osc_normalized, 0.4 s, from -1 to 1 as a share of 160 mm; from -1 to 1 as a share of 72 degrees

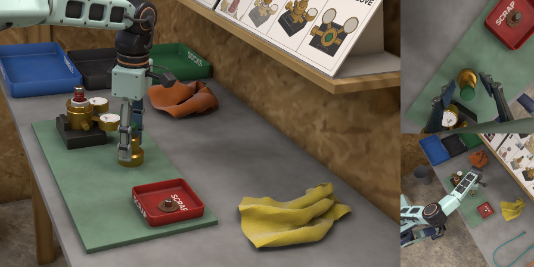R 600 -87 54, -1 0 -100, -60 -80 0, 71. Camera 229 -1071 609, 43 79 -44, 89 -45 7

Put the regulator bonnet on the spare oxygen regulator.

[0.001, -0.001, -0.076, 0.000, 0.000, 0.000, -0.03]
